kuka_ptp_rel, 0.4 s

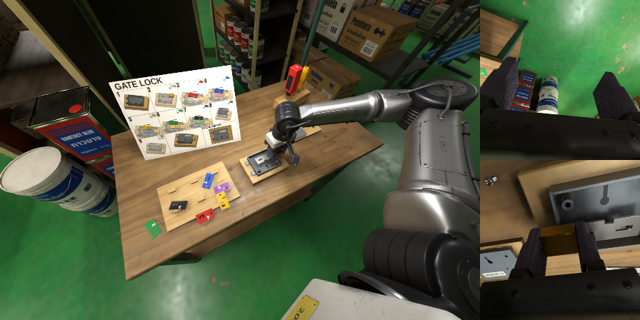R joints 107 75 -122 122 -94 75 -121, 403 -384 66, 0 0 -100, 22 97 0, 37. L joints 137 5 51 117 35 91 41, 46 519 444, 0 0 -100, 0 100 0, 94. Torso joints 307. Base. Head -39 58. Camera 213 -44 582, 41 -34 -85, -64 -77 0

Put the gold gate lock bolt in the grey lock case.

R: PTP_REL {A1 -0.82, A2 -0.22, A3 -0.23, A4 -0.18, A5 -0.61, A6 -0.84, A7 0.17}
R: GRIP(23.9)
L: PTP_REL {A1 0.02, A2 0.04, A3 0.02, A4 -0.06, A5 0.04, A6 -0.02, A7 0.02}
